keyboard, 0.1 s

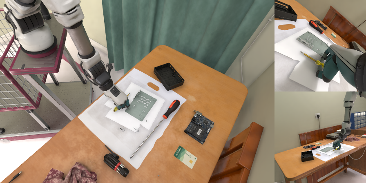R -51 693 420, 0 100 0, 83 0 -56, 3, tips 18 33 106, 19 57 107, 6 45 62, -10 43 56. Camera 692, 4 81 59, 100 -5 0

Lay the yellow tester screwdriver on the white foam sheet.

> x3
